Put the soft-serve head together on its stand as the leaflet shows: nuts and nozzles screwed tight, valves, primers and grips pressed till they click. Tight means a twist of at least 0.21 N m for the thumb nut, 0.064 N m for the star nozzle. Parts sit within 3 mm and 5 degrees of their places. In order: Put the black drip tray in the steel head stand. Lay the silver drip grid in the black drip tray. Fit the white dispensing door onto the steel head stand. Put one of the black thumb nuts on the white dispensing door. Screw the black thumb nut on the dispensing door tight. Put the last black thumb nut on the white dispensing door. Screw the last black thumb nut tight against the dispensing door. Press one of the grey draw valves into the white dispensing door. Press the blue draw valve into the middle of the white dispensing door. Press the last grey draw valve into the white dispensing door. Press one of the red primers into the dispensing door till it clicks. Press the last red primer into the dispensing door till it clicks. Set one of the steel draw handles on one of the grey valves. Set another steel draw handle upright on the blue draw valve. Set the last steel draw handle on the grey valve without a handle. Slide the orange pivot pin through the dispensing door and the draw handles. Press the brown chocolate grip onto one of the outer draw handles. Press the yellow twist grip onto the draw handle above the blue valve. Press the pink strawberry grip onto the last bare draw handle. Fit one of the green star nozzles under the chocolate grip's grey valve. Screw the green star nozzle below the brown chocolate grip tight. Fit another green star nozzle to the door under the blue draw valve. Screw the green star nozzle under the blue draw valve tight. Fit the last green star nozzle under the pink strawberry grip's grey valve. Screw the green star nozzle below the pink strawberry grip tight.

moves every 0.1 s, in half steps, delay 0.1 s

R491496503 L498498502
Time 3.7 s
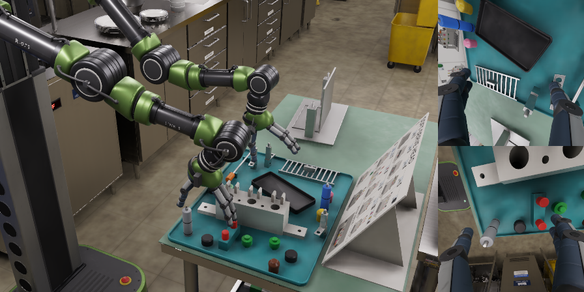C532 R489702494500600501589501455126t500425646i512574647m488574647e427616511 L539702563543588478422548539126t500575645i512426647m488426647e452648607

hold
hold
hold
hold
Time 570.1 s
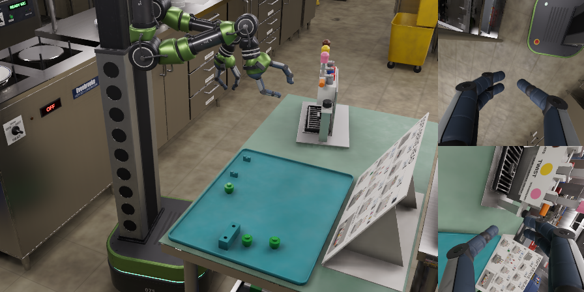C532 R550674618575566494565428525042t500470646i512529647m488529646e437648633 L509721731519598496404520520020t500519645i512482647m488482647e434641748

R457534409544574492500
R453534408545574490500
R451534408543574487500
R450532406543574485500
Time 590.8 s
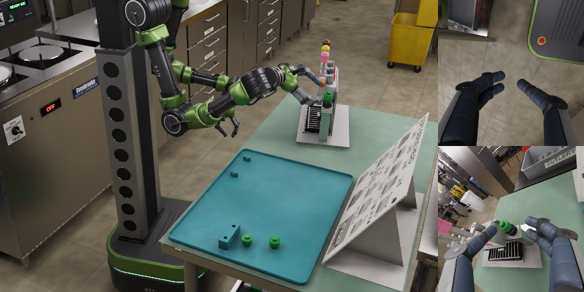C532 R576671606589541518494551414048t500467645i512532647m488532646e464702619 L509780731519598496404520520020t500519645i512482647m488482647e434699748

R490548500489458437500
R497550508491458439500
R507546516491462448500
R518536522492466456500
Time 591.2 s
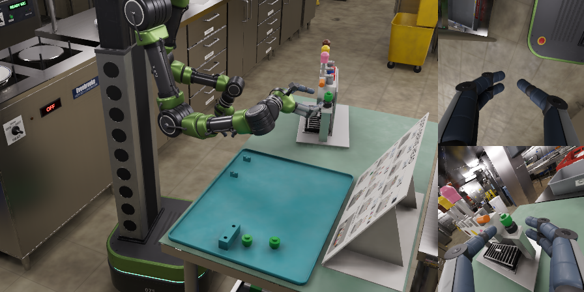C532 R575679607591509539533540415048t500467645i512532647m488532646e461703619 L509780731519598496404520520020t500519645i512482647m488482647e434699748

R526524525493474468500
R528512525496482479500
R521504520496490489500
hold
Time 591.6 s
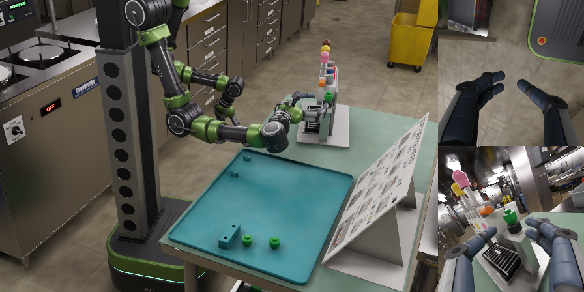C532 R579683611585494552552530420048t500467645i512532647m488532646e469700615 L509780731519598496404520520020t500519645i512482647m488482647e434699748

R501498504498498500500
hold
hold
hold
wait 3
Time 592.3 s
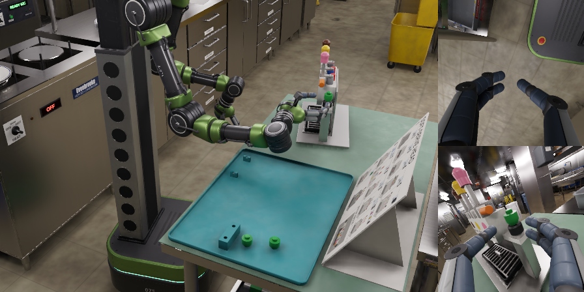C532 R580683612584494554553529420048t500467645i512532647m488532646e470699614 L509780731519598496404520520020t500519645i512482647m488482647e434699748

R507498505
R518496511
R527496517
R531496520
R527496517
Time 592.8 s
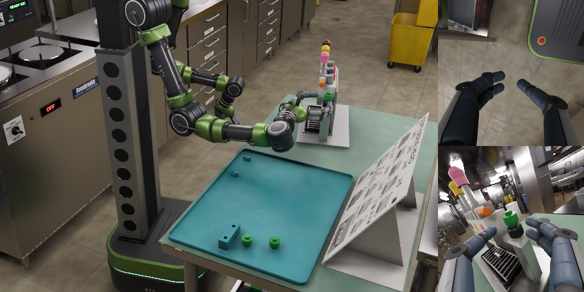C532 R583683613584494554553529420048t500467645i512532647m488532646e472699614 L509780731519598496404520520020t500519645i512482647m488482647e434699748

R522496512502500500500
hold
hold
R500498502
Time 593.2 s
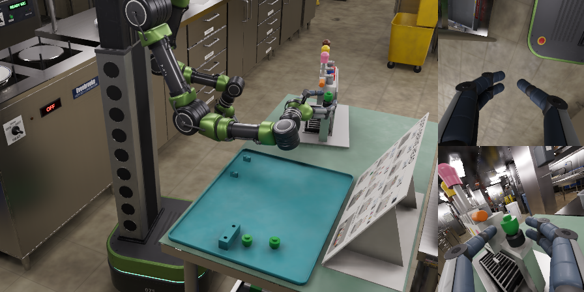C532 R587682615584493554553529421048t500467645i512532647m488532646e475698614 L509780731519598496404520520020t500519645i512482647m488482647e434699748

hold
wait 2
Rt500508500i500494500
Rt500506501
Rt500507501i500491499
